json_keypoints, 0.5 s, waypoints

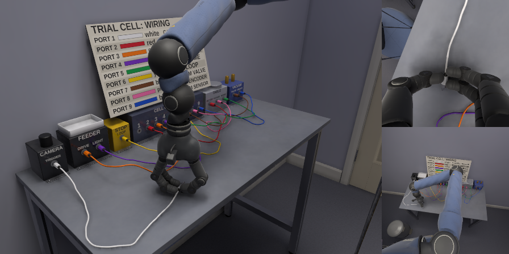R 600 -66 10, 1 -1 -100, 100 9 1, 2, tips 0 -14 158, 15 10 159, -15 12 160. Camera 329 552 505, 33 -85 -41, -93 -36 0
{"arm": {"points": [599.0, -65.3, 130.0, 588.7, -67.0, 9.9, 610.9, -65.0, 10.1], "thumb": [0.0, -14.0, 157.7], "index": [15.2, 10.1, 159.0], "middle": [-15.2, 11.6, 159.5]}}

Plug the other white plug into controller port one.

{"arm": {"points": [616.6, -102.0, 175.5, 608.3, -105.5, 55.4, 627.8, -100.9, 55.6], "thumb": [0.0, -6.2, 154.0], "index": [15.2, 4.9, 157.1], "middle": [-15.2, 3.6, 156.5]}}
